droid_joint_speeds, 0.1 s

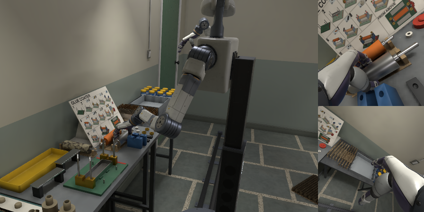R joints 1 70 52 131 87 -111 26, 341 -423 515, 0 0 -100, 100 0 0, 96, tips 15 -12 123, 21 106 124, 4 106 125, -13 107 122, -28 104 102. L joints 12 30 -46 97 -9 -57 61, 519 170 33, 14 2 -99, -99 -8 -14, 44, tips 15 -16 125, 21 -74 126, 4 -75 126, -13 -75 122, -28 -73 109. Torso joints 901. Base. Camera -241 1412 701, 37 -88 -30, -91 -40 4

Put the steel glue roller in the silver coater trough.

[0.00, 0.00, -0.01, -0.01, -0.01, 0.01, 0.00, 0.00, 0.000, 0.000, 0.000, 0.000, 0.000, 0.000, 0.000, 0.000, 0.000, 0.000, 0.000, 0.000, 0.000, 0.000, 0.000, 0.01, 0.00, 0.00, -0.01, 0.00, 0.00, 0.00, 0.73, 0.006, -0.071, -0.037, -0.005, 0.046, -0.013, 0.000, 0.028, -0.009, 0.000, 0.000, 0.000, -0.002, 0.012, 0.001, 0.000, 0.000, 0.000, 0.00]
